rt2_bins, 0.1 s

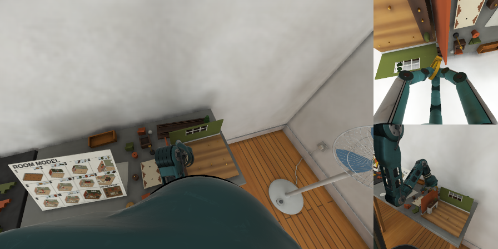R 388 136 249, 53 35 -77, 4 90 43, 2, tips 0 -14 152, 6 3 152, -6 4 151. Base. Camera 98 17 922, 54 13 -83, 24 -97 0

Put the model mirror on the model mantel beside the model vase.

0 125 125 125 112 134 145 255 128 128 128 129 128 127 128 128 128 128 128 128
